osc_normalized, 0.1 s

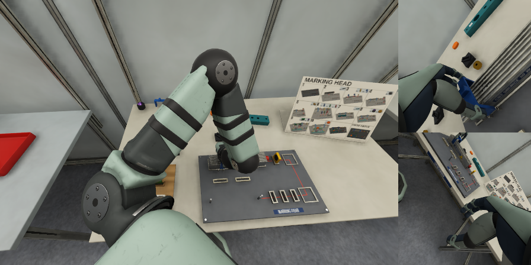R 322 -485 182, 0 0 -100, 58 82 0, 51, tips 12 8 104, 20 71 105, 5 71 105, -8 34 56. L 418 170 84, 0 3 -100, -72 -70 -2, 48, tips 13 4 105, 13 -75 106, 6 -38 53, -8 -36 47. Base. Head 40 52. Camera 111 46 654, 47 40 -78, 64 -76 0

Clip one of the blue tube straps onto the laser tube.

[0.000, 0.000, 0.000, 0.000, 0.000, 0.000, -0.27, 0.000, 0.000, 0.000, 0.000, 0.000, 0.000, 0.000, 0.000, 0.000, 0.000, 0.000, 0.000, 0.003, 0.005, -0.004, 0.000, 0.000, 0.000, 0.19, 0.000, 0.000, 0.000, 0.000, 0.000, 0.000, 0.000, 0.000, 0.000, 0.000, 0.000, 0.000, 0.000, 0.000, 0.000, 0.000, 0.000]
